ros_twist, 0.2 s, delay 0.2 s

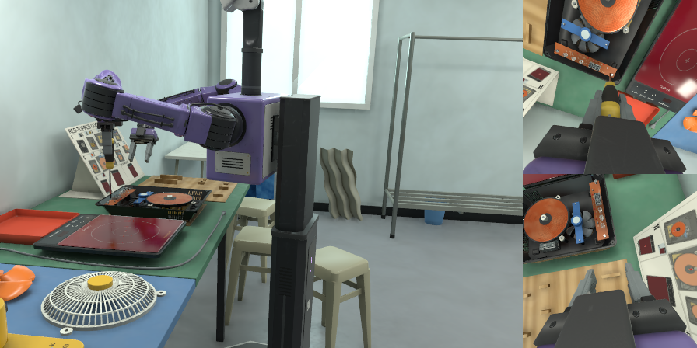R 569 -206 141, -10 57 -82, 98 18 0, 54. L 504 90 227, 0 0 -100, -41 91 0, 29. Base. Camera -405 1426 510, 27 -94 -22, -96 -29 4

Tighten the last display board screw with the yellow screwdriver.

right_twist: {linear: {x: 0.000, y: 0.000, z: 0.000}, angular: {x: 0.00, y: 0.00, z: 0.00}}
right_gripper: {position: 0.054}
left_twist: {linear: {x: 0.009, y: 0.026, z: -0.006}, angular: {x: -0.02, y: 0.02, z: 1.41}}
left_gripper: {position: 0.000}
cmd_vel: {linear: {x: 0.000, y: 0.000}, angular: {z: 0.00}}
